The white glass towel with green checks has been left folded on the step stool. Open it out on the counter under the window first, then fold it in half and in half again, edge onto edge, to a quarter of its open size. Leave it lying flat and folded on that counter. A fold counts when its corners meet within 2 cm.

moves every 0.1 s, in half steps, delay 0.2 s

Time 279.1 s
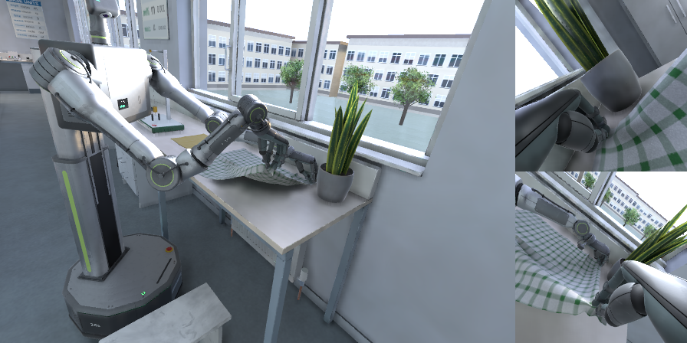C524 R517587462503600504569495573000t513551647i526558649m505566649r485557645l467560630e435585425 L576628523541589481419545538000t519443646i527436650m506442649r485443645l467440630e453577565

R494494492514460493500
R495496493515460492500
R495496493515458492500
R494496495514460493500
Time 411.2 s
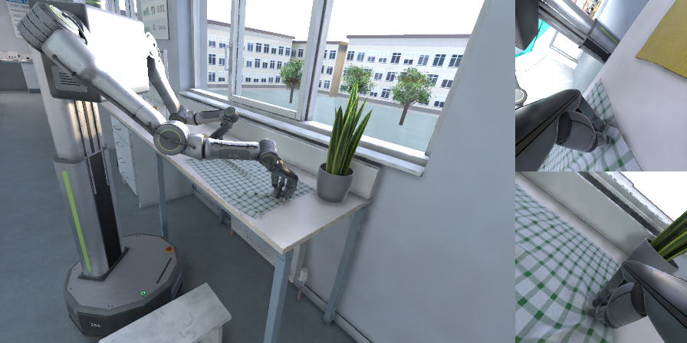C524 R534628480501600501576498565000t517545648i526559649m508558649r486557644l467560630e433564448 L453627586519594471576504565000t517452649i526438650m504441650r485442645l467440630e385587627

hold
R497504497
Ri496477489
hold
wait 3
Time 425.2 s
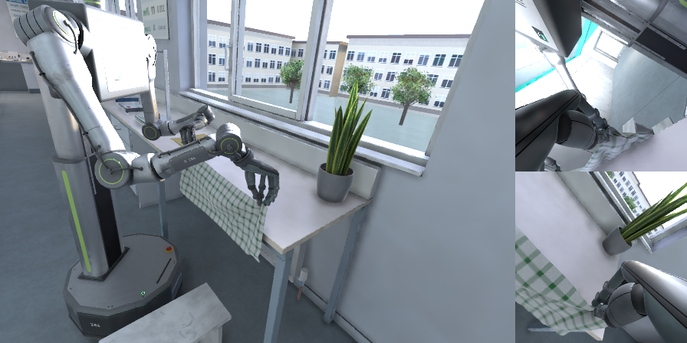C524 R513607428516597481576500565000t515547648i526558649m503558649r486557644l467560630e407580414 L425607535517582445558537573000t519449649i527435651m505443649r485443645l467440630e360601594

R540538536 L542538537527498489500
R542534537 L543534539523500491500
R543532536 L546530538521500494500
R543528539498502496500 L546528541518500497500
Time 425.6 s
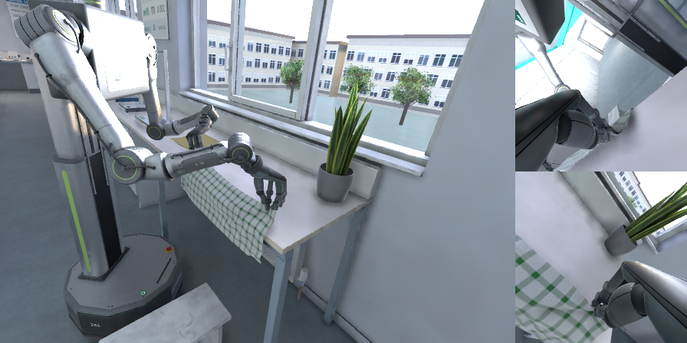C524 R520614434516597481576500565000t515547648i526558649m503558649r486557644l467560630e412579422 L433615543523588459560520577000t521449649i528435651m508443650r485443645l467440630e365600595

R543528539 L548526540517500498500
R543524539498502496500 L545524540517500498500
R542520537498502496500 L545520540514502499500t502460480i494528488
R542514537 L545514540511504499500t501466484i495525490m498509495
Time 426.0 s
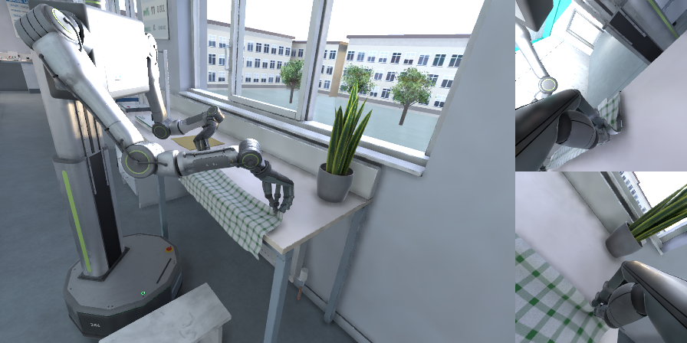C524 R528620441517597480577500564000t515547648i526558649m503558649r486557644l467560630e418576429 L442620550525592470561510579000t521449649i528435651m508442650r485443645l467440630e372599599

R540510536499502494500 L545510540508504496500t500473489i495521492m497507496
R539506535501502493500 L545506540505504497500t499478492i496518494m498506497
R539504535501504493500 L543504539504506498500i497519493m499506497
R536502535501504493500 L543502539504506498500
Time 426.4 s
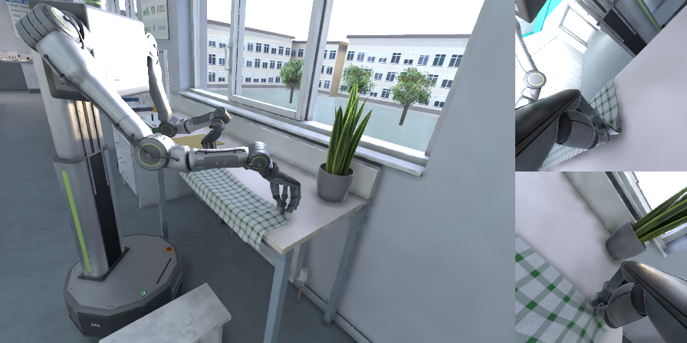C524 R536624448518596479577499563000t515548648i526558649m503558649r486557644l467560630e424572435 L450624557525594476562504578000t520449649i526434651m506443649r485443645l467440630e380597603

R537502534501502493500 L543500536503506497500t500478491
R534502531501502493500 L541502535503506497500
R532500530501502493500 L538500532503506497500
R523500522 L528500526
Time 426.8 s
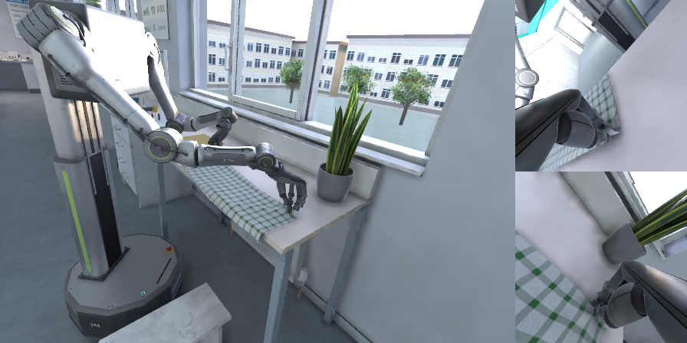C524 R543625454521596479579496562000t515548648i526558649m503558649r486557644l467560630e430567440 L458625565525594477565502576000t519449649i525434651m504443649r485443645l467440630e387593609

R516500516501502496500 L519498518
L508500509501502498500
L503498503
L498498499501500498500
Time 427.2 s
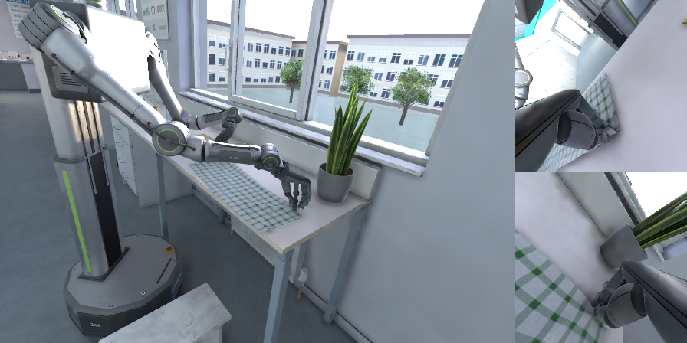C524 R549626459523595479579494561000t515548648i526558649m503558649r486557644l467560630e434562443 L464625570525594477567501574000t519449649i525434651m504444649r485443645l467440630e393591613

hold
L498498499
hold
hold
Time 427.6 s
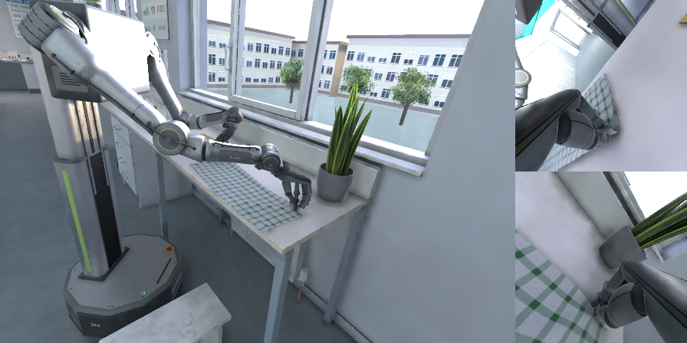C524 R549626459524595480579493560000t515548648i526558649m503558649r486557644l467560630e434562443 L465625570525594477567500574000t519449649i525434651m504444649r485443645l467440630e393590613

R497498497 L500498497
hold
L498496496
R497496497
hold
L498498499
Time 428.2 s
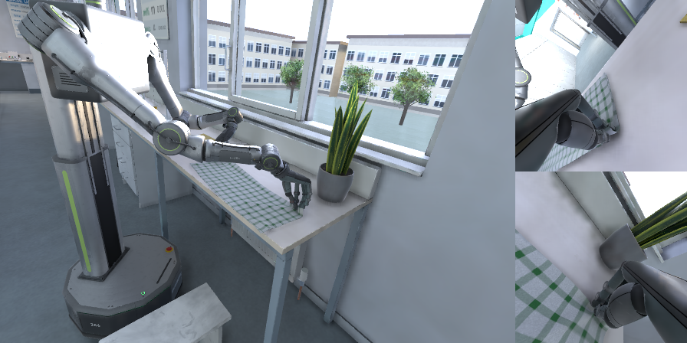C524 R549626459524595480579493560000t515548648i526558649m503558649r486557644l467560630e434562443 L465625570525594477567500574000t519449649i525434651m504444649r485443645l467440630e393590612

hold
R499498502 L502498501
R503498505501500496500 L506498505500502500500
R511496512501500493500 L512498510500504500500
R516496518502500491500 L520498514500504500500
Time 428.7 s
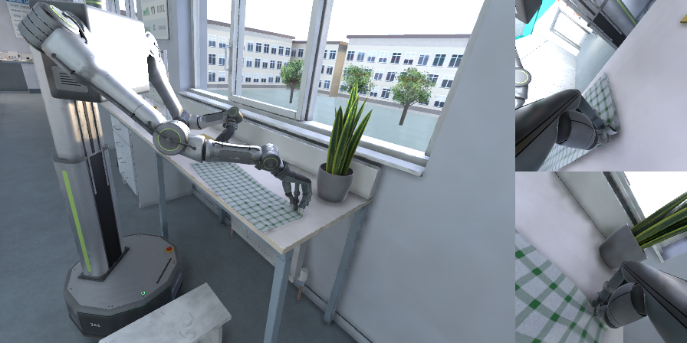C524 R550626459524595480579493560000t515548648i526558649m503558649r486557644l467560630e434562443 L465625570525594477567500574000t519449649i525434651m504444649r485443645l467440630e394590612

R517496520502500491500 L523498516500504500500
R516498518502500491500 L520498514500504500500
R508498512501500493500 L512498510
L505498504
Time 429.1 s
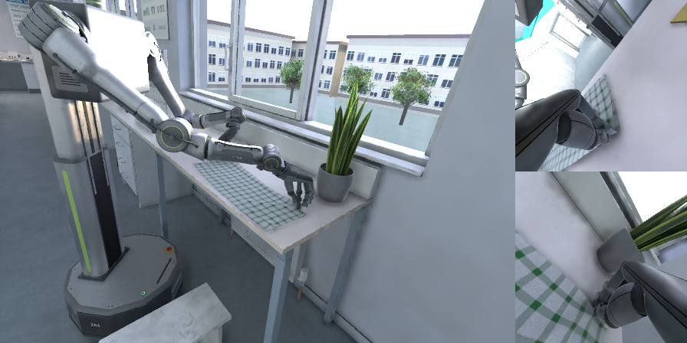C524 R553626462529594481579488560000t515548648i526558649m503558649r486557644l467560630e436560445 L469625573525594476569500572000t519449649i525434651m504444649r485443645l467440630e397589614

hold
hold
R497496497501500498500
hold
